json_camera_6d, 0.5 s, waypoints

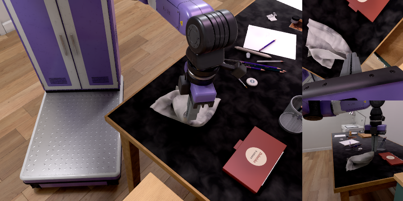R 109 37 679, -2 64 77, 12 76 -64, 2. Camera 1436, 1 -64 -77
{"arm": {"position": [0.109, 0.037, 0.679], "rotation": [0.992, -0.084, 0.093, 0.124, 0.761, -0.636], "gripper": 0.002}}

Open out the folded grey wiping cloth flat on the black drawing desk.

{"arm": {"position": [0.119, 0.130, 0.690], "rotation": [0.994, -0.078, 0.077, 0.109, 0.762, -0.638], "gripper": 0.002}}
